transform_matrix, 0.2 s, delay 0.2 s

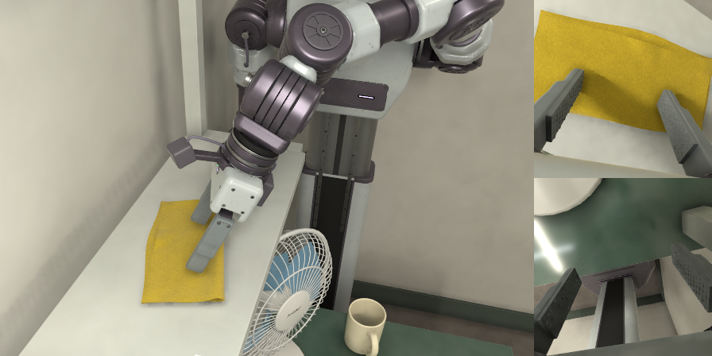R 319 -147 78, 0 0 -100, 0 -100 0, 104. L 629 -138 474, 13 -42 -90, -96 -29 0, 84. Camera 1099 50 919, -81 -17 -57, -23 97 4
right matrix: 1.000 0.000 -0.002 0.319 0.000 -1.000 0.001 -0.147 -0.002 -0.001 -1.000 0.078; gripper: 0.104
left matrix: 0.259 -0.957 0.129 0.629 -0.859 -0.289 -0.422 -0.138 0.441 -0.001 -0.897 0.474; gripper: 0.084

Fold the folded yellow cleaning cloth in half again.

right matrix: 1.000 0.000 -0.001 0.319 0.000 -1.000 0.000 -0.147 -0.001 0.000 -1.000 0.078
left matrix: 0.260 -0.957 0.128 0.629 -0.858 -0.290 -0.423 -0.140 0.442 0.000 -0.897 0.468; gripper: 0.074
